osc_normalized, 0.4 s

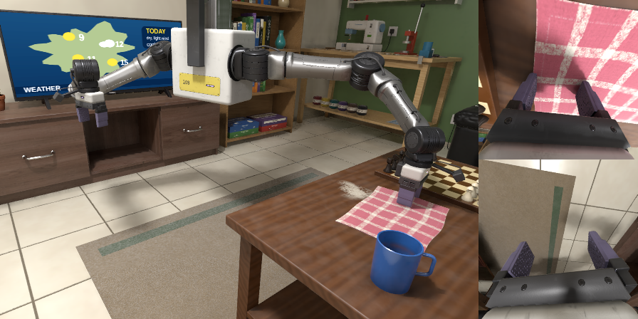R 438 -200 129, 0 0 -100, 0 -100 0, 94. L 124 814 17, 0 0 -100, 99 -17 0, 68. Camera 1085 820 437, -79 -49 -37, -54 84 4

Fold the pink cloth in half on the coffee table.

[0.000, 0.000, 0.000, 0.000, 0.000, 0.000, -1.00, 0.002, 0.000, -0.017, 0.000, 0.000, 0.000, -0.45]
